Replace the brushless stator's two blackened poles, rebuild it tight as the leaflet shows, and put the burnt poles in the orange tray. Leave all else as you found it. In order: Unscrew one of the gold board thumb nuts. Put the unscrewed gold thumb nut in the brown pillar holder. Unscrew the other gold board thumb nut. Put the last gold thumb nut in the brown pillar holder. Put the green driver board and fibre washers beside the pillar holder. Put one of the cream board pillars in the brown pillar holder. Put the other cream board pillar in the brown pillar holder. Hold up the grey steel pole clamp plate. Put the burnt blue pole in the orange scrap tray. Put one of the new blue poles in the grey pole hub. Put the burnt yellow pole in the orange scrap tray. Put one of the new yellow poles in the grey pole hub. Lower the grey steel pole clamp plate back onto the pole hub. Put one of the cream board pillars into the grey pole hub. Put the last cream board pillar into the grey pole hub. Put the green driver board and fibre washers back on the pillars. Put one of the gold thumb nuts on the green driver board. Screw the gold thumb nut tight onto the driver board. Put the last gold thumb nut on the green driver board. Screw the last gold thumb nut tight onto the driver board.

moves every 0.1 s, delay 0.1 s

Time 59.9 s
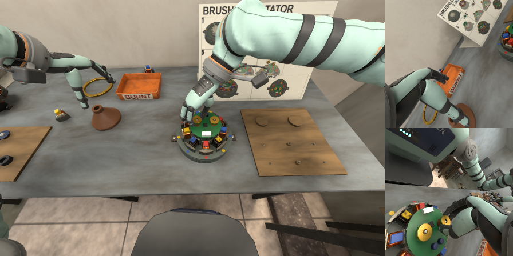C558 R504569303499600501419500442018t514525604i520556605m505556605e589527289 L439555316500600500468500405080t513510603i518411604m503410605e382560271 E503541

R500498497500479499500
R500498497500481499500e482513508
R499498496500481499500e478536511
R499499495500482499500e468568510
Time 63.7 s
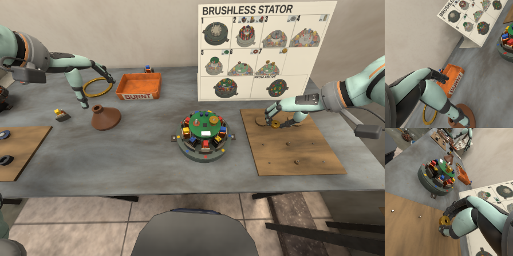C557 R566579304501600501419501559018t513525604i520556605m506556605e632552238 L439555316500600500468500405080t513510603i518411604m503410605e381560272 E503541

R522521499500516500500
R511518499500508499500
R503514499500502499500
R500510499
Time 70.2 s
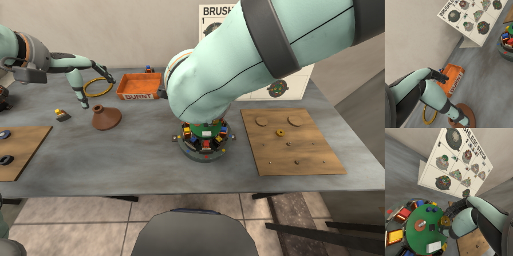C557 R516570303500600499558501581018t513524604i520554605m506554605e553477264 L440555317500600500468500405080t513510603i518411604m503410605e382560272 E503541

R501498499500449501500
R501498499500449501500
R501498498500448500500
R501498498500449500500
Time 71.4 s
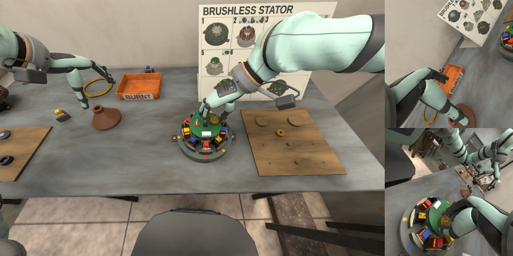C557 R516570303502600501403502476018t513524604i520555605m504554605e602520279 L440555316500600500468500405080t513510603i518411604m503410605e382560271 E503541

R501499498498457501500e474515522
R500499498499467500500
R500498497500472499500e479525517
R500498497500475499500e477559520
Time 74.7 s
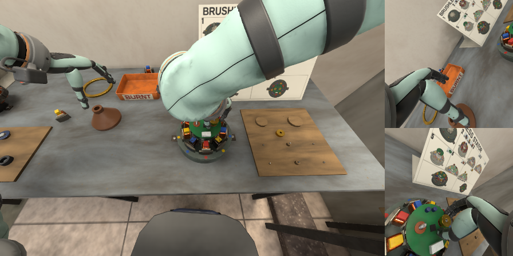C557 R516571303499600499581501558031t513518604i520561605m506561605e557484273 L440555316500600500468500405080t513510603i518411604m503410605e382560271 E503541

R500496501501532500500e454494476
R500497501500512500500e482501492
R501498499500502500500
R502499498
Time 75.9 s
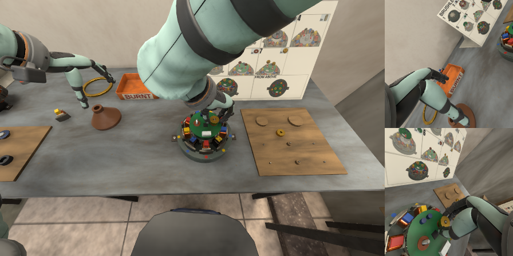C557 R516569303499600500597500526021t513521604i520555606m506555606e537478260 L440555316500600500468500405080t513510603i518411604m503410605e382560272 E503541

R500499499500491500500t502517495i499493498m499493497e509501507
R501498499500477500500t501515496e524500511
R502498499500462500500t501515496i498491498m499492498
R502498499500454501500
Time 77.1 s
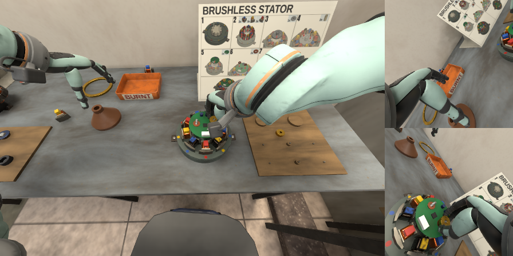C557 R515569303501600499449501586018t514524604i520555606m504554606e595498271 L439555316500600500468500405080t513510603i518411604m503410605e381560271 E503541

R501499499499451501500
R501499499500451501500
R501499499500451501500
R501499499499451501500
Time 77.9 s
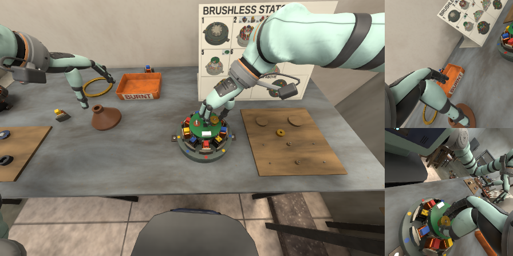C557 R516569303501600501407501464018t513524604i520555606m504555606e602521280 L439555316500600500468500405080t513510603i518411604m503410605e381560271 E503541

R500498498499471500500
R501498498500476499500e482521515
R500498496500477499500e481550518
R501499498500483500500e479563516
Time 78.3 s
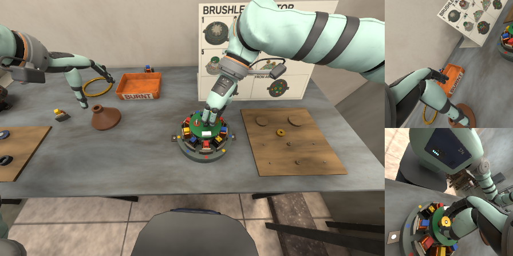C558 R515569303501600500433501426019t511523604i520553605m505554605e593527287 L439555316500600500468500405080t513510603i518411604m503410605e381559271 E503541

R501499500t502516496i499495499m500494498e486540508
R501499499500499500500
hold
hold
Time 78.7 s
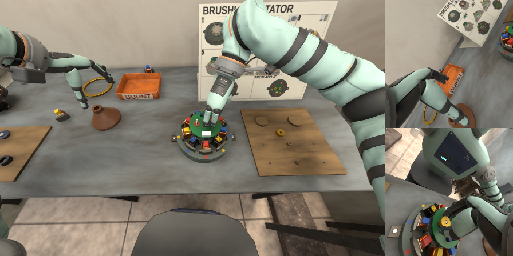C557 R515569303500600500442500419019t511523604i520554606m505555605e588544291 L439555316500600500468500405080t513510603i518411604m503410605e381560271 E503541

Rt501508498i499496499m500496499
Rt500501500i500499500m500499500
R501499498500503500500t500499500i500501500m500501500
R501499498500508500500t500498500i500502500m500502500
R501499499500524500500t500498500i500503500m500503500
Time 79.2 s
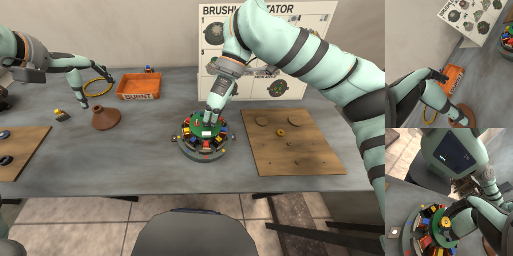C557 R516569303501600500437501422022t510521604i520555606m505556606e590544290 L439555316500600500468500405080t513510603i518411604m503410605e381560271 E503541

R501499499500541500500t500498500i500503500m500503500
R501498499500548500500t500497500i500504500m500504500
R501498498500550500500t501498500i500504500
R501498499500550501500
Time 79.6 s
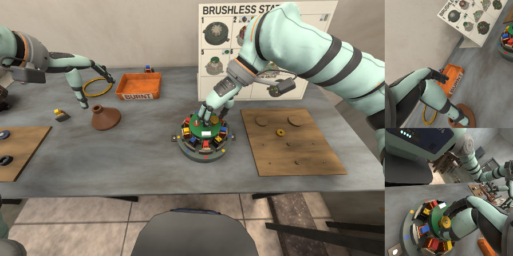C557 R515569303502600499402502480029t510519604i520559606m505560606e602543284 L439555316500600500468500405080t513510603i518411604m503410605e381560271 E503541

R501498499501550501500t502499500
R500498499501550501500e512481489
R500498498500549501500
R500498498500549501500
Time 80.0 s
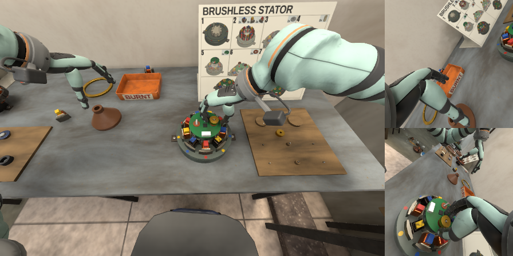C557 R515570303501600499411502545030t512518604i520561606m505561606e607538279 L439555317500600500468500405080t513510603i518411604m503410605e381560272 E503541

R500498499500550500500
R500498499501550500500
R499498499501549500500
R499498499500549500500
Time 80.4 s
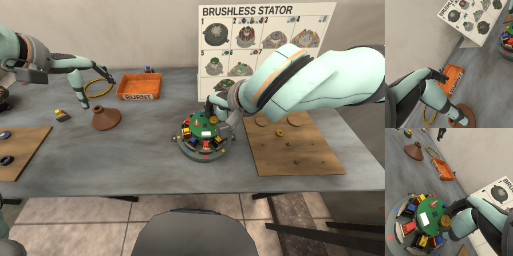C557 R515570303499600498466501594031t512518604i520561606m505561606e601524282 L439556317500600500468500405080t513510603i518411604m503410605e381560272 E503541

R500498499500550499500
R501498499501550499500
R500498498500550498500e443451490
R500499497499549498500e428435468
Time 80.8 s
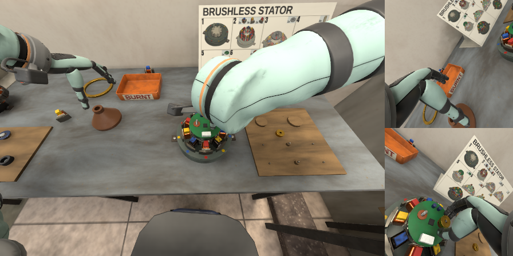C557 R515570303498600499540502592031t512518604i520561606m505561606e580504284 L439556317500600500468500405080t513510603i518411604m503410605e382560272 E503541

R501498497500550498500e417434449
R501494499501550499500e419456449
R500495500501546500500e431481461
R500496501501529500500e459495479
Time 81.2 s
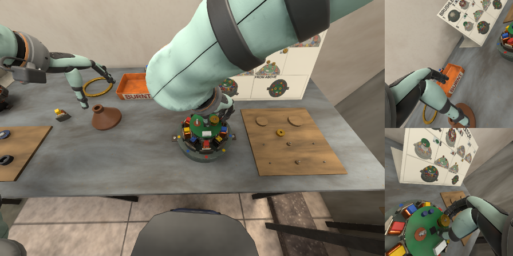C557 R516570303499600500595501532031t512518604i520561606m505561606e541478263 L440555317500600500468500405080t513510603i518411604m503410605e382560272 E503541

hold
R502499500500501500500
hold
hold
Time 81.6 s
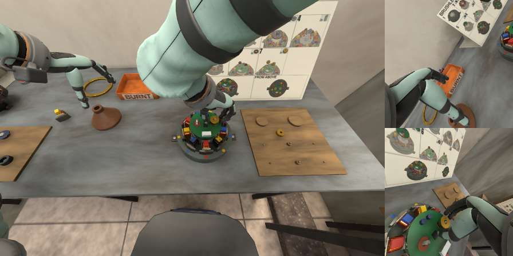C557 R516569303499600500597501523031t512518604i520561606m505561606e537478260 L440555316500600500468500405080t513510603i518411604m503410605e382560272 E503541

hold
R500499498
R501499498
hold
hold
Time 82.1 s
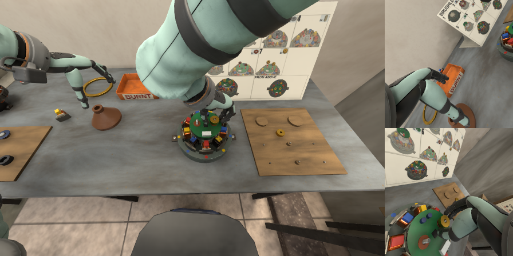C557 R516569303500600500597500523031t512518604i520561606m505561606e537478260 L440555316500600500468500405080t513510603i518411604m503410605e382560272 E503541

hold
Rt500505501i500493500m500494500
R501499499500499500500
Rt500505500i500493499
R501498499500499500500t500506499i500498499m500494499
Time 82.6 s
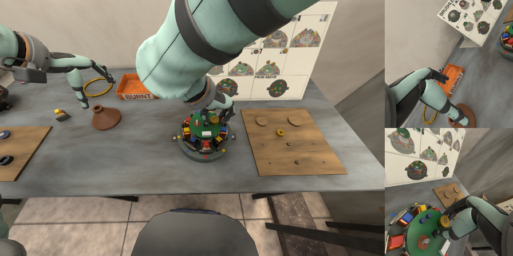C557 R516569303500600500597500524023t512521605i520556606m505556606e537478260 L440555316500600500468500405080t513510603i518411604m503410605e382560272 E503541

R500498499500498500500t500501499m500494499
R500499499500497500500t500503499i499497499m500498499
R501499498500495501500t501509498i499494499m500496498
R500498498500489501500t502515496i499491498m500494497e512500506
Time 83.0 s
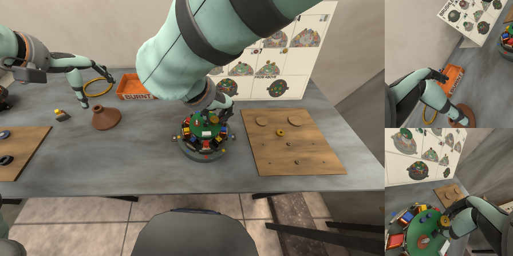C557 R515570303500600500596500528021t512522604i520556605m505554606e538478260 L440555316500600500468500405080t513510603i518411604m503410605e382560272 E503541

R500498499500472500500e527500510
R501498500500455500500t501511497
R501498499500447501500t501513496i499491497
R500499499500446501500t501515496i498490497m499493497e564515522
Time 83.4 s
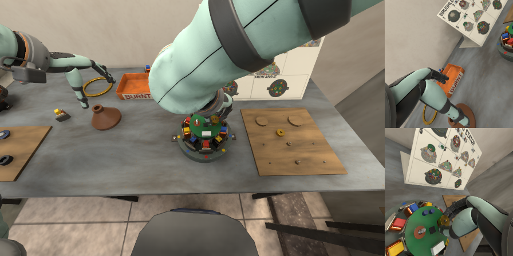C557 R516569303500600499570501571019t513524604i521556606m506554605e554477264 L440555316500600500468500405080t513510603i518411604m503410605e382560272 E503541

R500498499500446501500m499492497
R500498499500446501500t502514496i498489497
R499498498501446501500
R499498498500447501500
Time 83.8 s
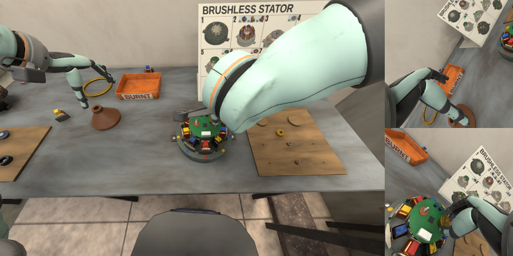C558 R515569303500600499505501600018t512524604i520556605m505554605e577485270 L439555316500600500468500405080t513510603i518411604m503410605e381560271 E503541

R500498498500447500500
R500499498500448500500
R499499498500448501500e531539504
R499498498499448501500e522549513
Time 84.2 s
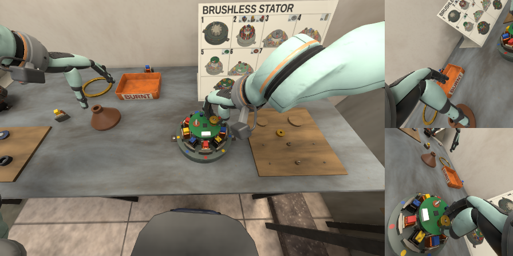C558 R515569303502600500424502565018t511524604i520556605m504554605e603505270 L439555316500600500468500405080t513510603i518411604m503410605e381560271 E503541

R500499498499448501500
R500499498499447501500
R500499497500445500500
R500499497500446500500
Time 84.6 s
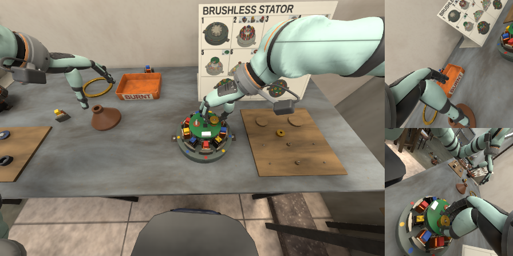C557 R515569303501600500400501501018t511524604i520555605m504554605e605519276 L439555316500600500468500405080t513510603i518411604m503410605e381560271 E503541

R500499497499457500500t505515495
R501499497499470500500
R501499497500477500500
R501499497501479499500e482513512
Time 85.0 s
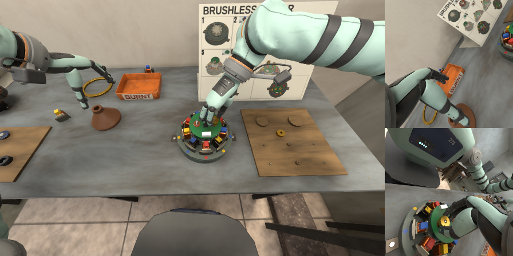C558 R515569303500600499423500436018t511523604i520555605m504553605e595528286 L440555316500600500468500405080t513510603i518411604m503410605e382560271 E503541

R501498495500478498500e477547517
R502499497500484499500e478558514
Rt505518495i499493498m501496498
R502499498e495509502
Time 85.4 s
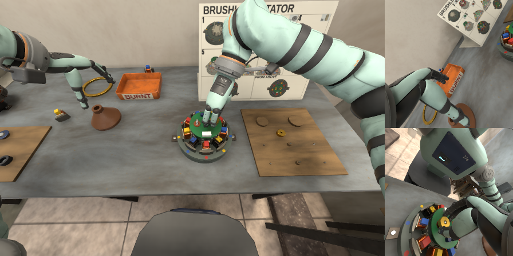C558 R515569302500600499441499419018t512522604i520554605m504553605e589543290 L440555316500600500468500405080t513510603i518411604m503410605e382559271 E503541

hold
hold
R501499499500500500500
hold
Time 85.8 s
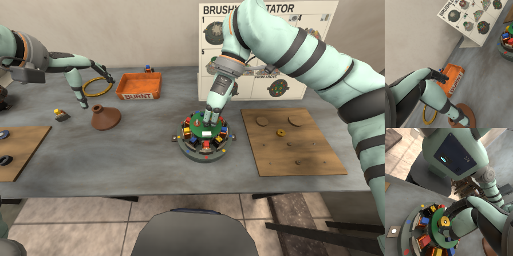C558 R515569303500600500442500418019t512523604i520554605m505554605e588545291 L440555316500600500468500405080t513510603i518411604m503410605e382559271 E503541

hold
hold
hold
R501499499500500500500
hold
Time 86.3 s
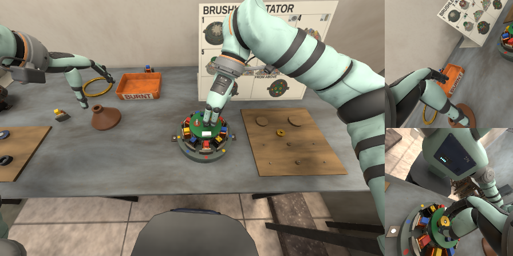C558 R515569303499600499443498418019t513523604i520555605m505554605e588546291 L440555316500600500468500405080t513510603i518411604m503410605e382559271 E503541

hold
hold
R502499498501501498500t502511497i499494498m500496498
R502499497502502498500t500503500i500498500m500499500
R501499497501504498500t500499500i500501500m500501500
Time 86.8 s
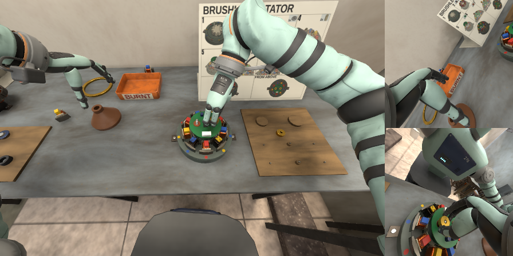C558 R515569303499600500442500419019t512523604i520555605m505554605e588546291 L440555316500600500468500405080t513510603i518411604m503410605e382559271 E503541

R502499498500509499500t501499500i500502500
R502499498501525499500t501499500i500503500m500502500
R501499498501541499500t501498500i500503500m500503500
R501499499500548499500t501496500i500504500m500504500
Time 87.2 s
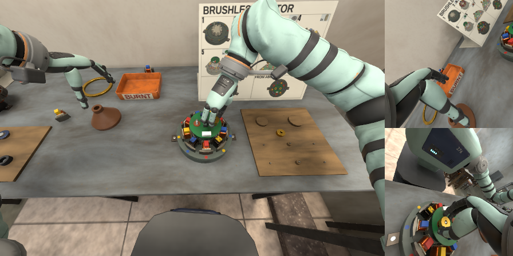C558 R515569302501600500422501437024t512520605i521557606m505557605e592546289 L440555316500600500468500405080t513510603i518411604m503410605e381560271 E503541

R501499500500550500500t500497500
R500499500500551501500
R500498499500550501500i500501500m500501500e519486486
R500498498501550500500
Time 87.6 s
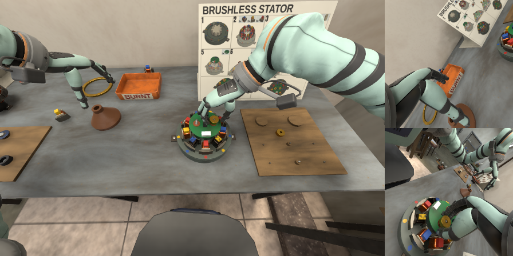C557 R515569303501600499400501508030t513518605i520560606m505560605e604544282 L439555316500600500468500405080t513510603i518411604m503410605e381560271 E503541

R500498498501550500500
R499498499500549501500t500501500
R499498499500549501500
R500498499501550500500
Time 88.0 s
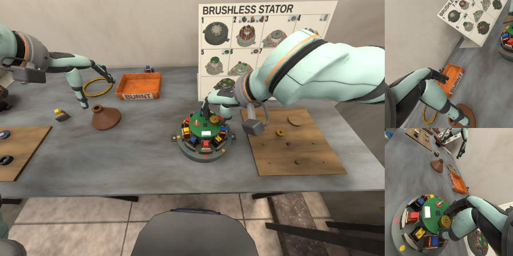C557 R515569303500600498441502580030t513518605i520560606m505560605e604529281 L439555316500600500468500405080t513510603i518411604m503410605e381560272 E503541

R500498499501550499500
R500498499501550499500
R500498499501549499500
R500497499500550499500
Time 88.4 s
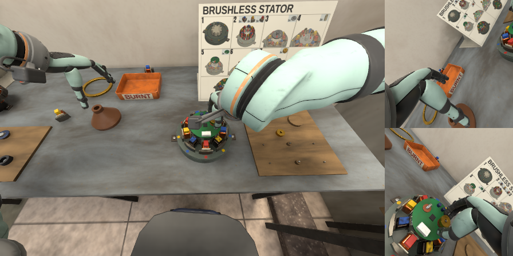C557 R515569303499600499513501599030t513518605i520561606m505560605e586510284 L439555316500600500468500405080t513510603i518411604m503410605e381560271 E503541

R500498498500549499500e444453491
R500499497500546498500e435439471
R501498498500543499500e427437455
R501495499501544499500e426454452
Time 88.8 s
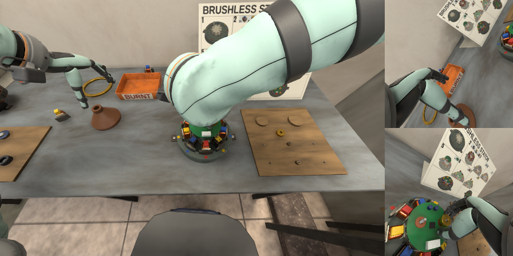C558 R515570302500600499569501573030t513518605i520561606m505560605e566491278 L439555316500600500468499405080t513510603i518411604m503410605e381559271 E503541

R501495500501547499500e428475458
R500497501501536500500e448492473
R500497501501515501500
hold
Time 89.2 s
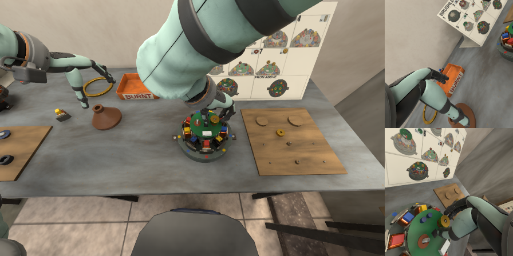C557 R516569303499600501597501524030t513518605i520561606m505560605e539478261 L440555317500600500468500405080t513510603i518411604m503410605e382560272 E503541

hold
R501499498
hold
Rt500504500i500496500m500497500
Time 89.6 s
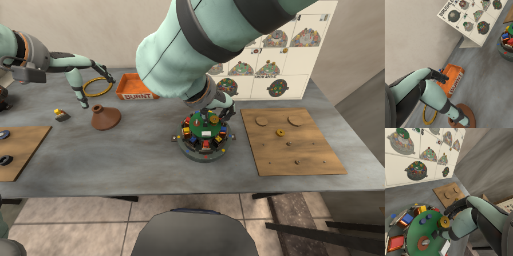C557 R515569303499600501597501523030t513518605i520561606m505560605e537478260 L440555316500600500468500405080t513510603i518411604m503410605e382560272 E503541

Rt500505500i500494500m500495500
Rt500505500m500495500
R502499499500499500500t500505500i499494500m500495500
Rt500502500i499498500m500499500
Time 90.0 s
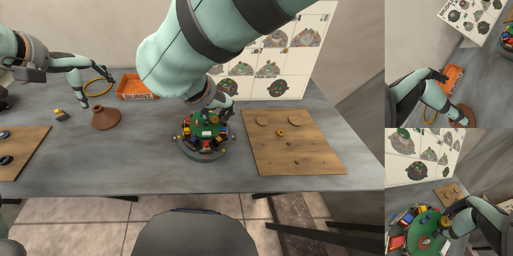C557 R515569303499600501597501524022t513522605i521556606m505556605e538478260 L440555316500600500468500405080t513510603i518411604m503410605e382560272 E503541

R501499498500498500500t500508498i499496499m500497499
R501499499500497500500t501515495i499493497m500495497
R501499499500495500500t501517494i499492497m499493497
R501499498500488500500e512501507
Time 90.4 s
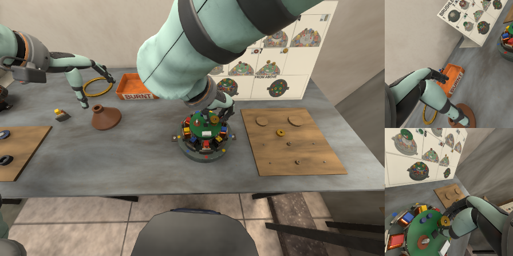C557 R516569303499600500596501529019t513523604i520555605m505555605e539478260 L440555316500600500468500405080t513510603i518411604m503410605e382560272 E503541

R501498498500470500500t501517495i499491498m500493498e529500511
R502498499500453500500
R502498499500447500500i498490497
R501499499500446500500e565517523
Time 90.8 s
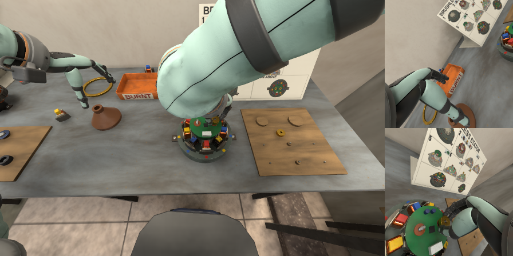C557 R516569303500600500569500572019t513523604i521555606m506555605e550477263 L440555316500600500468500405080t513510603i518411604m503410605e382560272 E503541

R500499499500445501500
R501498499500445501500
R501498498500446501500
R501499498500446501500
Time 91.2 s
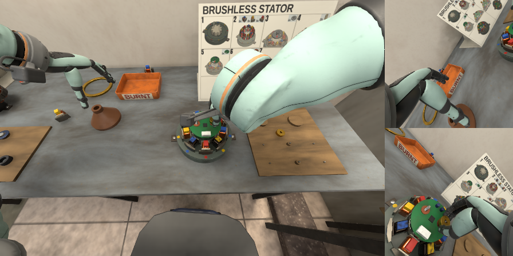C558 R515569303500600499483501599019t513524604i520555605m506556605e585490271 L439555316500600500468500405080t513510603i518411604m503410605e381560271 E503541

R501499498500446500500
R501499498500448500500t501516495m499491496
R501499499499448501500e529539504
R501499499499448501500
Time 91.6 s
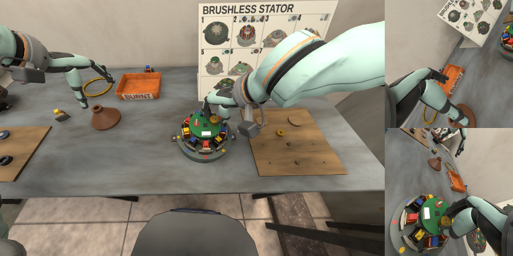C557 R515569303502600499417502556019t512524604i520555605m505555605e603506271 L439555316500600500468500405080t513510603i518411604m503410605e381560271 E503541

R501499499500447501500
R500499499499446501500
R500499499499445501500
R500499499499447501500
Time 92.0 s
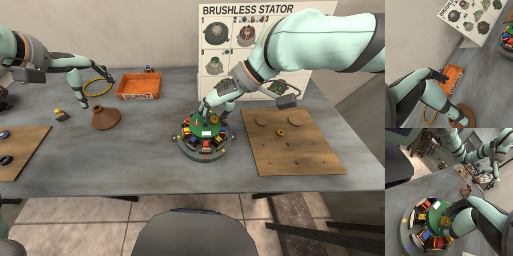C557 R515569303502600500403502477018t513524604i520555605m505555605e602521279 L439555316500600500468500405080t513510603i518411604m503410605e381560271 E503541

R500499498499459501500
R500499498499472501500
R500499498500478500500
R500499498500480499500t501516495i499491498m500493498e482516513
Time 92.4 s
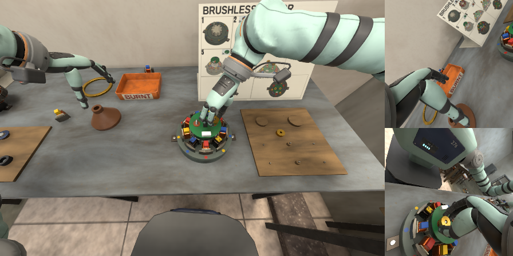C558 R515569303500600500423500437018t513524604i520555605m505555605e596526285 L439555316500600500468500405080t513510603i518411604m503410605e381560271 E503541

R499498496499479499500e479547517
R500499498500484500500e478564515
Re486541507
R501499499
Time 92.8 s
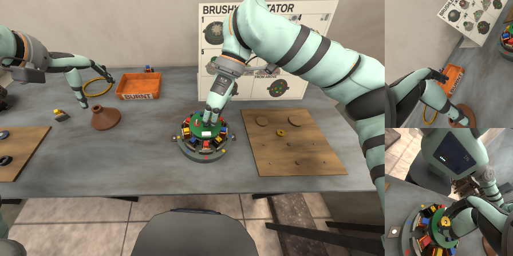C558 R515569302500600500441500419018t512523604i520554606m504554605e589543290 L439555316500600500468500405080t513510603i518411604m503410605e381559271 E503541

hold
hold
hold
hold
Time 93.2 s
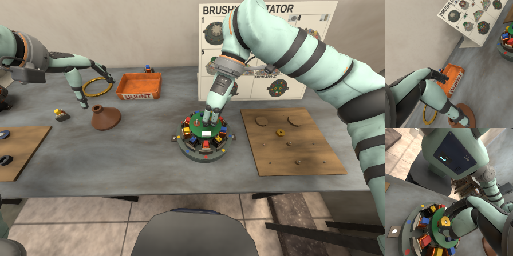C557 R515569303501600500441501419018t512523604i520554606m504554605e588546291 L439555316500600500468500405080t513510603i518411604m503410605e381560271 E503541

Re496507501
hold
hold
Rt500514496i499494498m501495498
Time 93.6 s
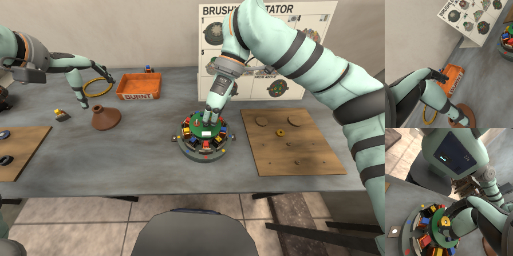C557 R515569303501600500441501419018t512523604i520554606m504554605e587547291 L439555316500600500468500405080t513510603i518411604m503410605e381560271 E503541

Rt500505499i500498499m500498499
R501499499500503500500t500499500i500501500m500501500
R501499499500508500500i500501500
R501499499500524500500t500498500i500502500m500502500
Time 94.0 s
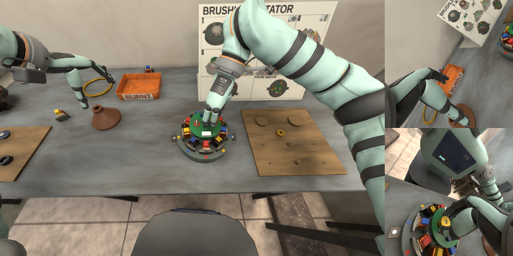C557 R515569303501600500437501423021t512522604i521555606m505556605e588548291 L439555316500600500468500405080t513510603i518411604m503410605e381560271 E503541

R501499499500541500500t500498500i500502500m500502500
R502499499500548500500t501496500i500506500m500505500e530508484
R502498499500549501500i499506500
R501498499500550501500t501498500i499504500
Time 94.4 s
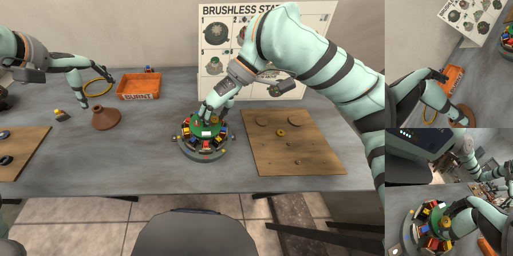C557 R515569303501600499402501480029t513518604i521560606m505560605e600549284 L439555316500600500468500405080t513510603i518411604m503410605e381560271 E503541

R500498498500550500500i499501500m501501500
R500498498501550500500i500499500e513482491
R500498499501550501500
R500498499500549501500
